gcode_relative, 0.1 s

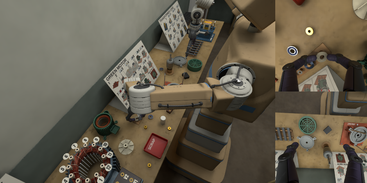R 283 -227 219, 1 0 -100, 0 100 0, 126, tips 0 -72 146, 0 72 146. L 410 307 21, 0 0 -100, 64 77 0, 24, tips 0 22 130, 0 -19 130. Base. Camera 99 709 862, 38 -54 -76, -87 -49 -9

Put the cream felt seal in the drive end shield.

T2 G91 G1 X0.3 Y-0.4 Z3.4 A0.0 B0.0 C0.0 S9.4
